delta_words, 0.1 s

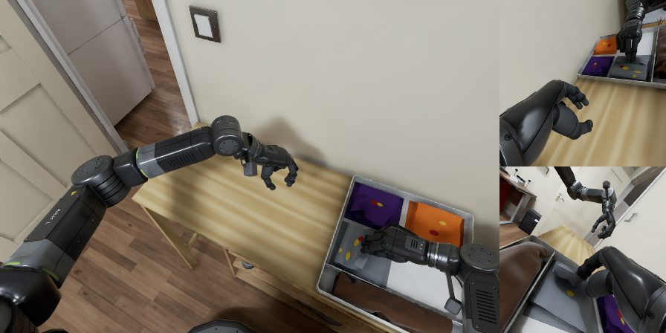R 275 727 243, -46 85 25, -75 -53 39, 1, tips 15 37 125, 24 54 126, 7 53 127, -10 43 56, -22 42 51. L 51 635 398, 11 98 -18, -94 5 -33, 29, tips 15 -24 124, 24 -68 126, 6 -69 125, -10 -40 66, -21 -39 60. Base. Camera 1613, -4 81 58, 100 5 0

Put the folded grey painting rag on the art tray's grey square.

R right 2 down 2 near 1 tipaway 0 close 1t501516494i498492497m498491496r500500500l500500500 L right 0 close 1t500500500i500499500r500500500l500500499 B500500500
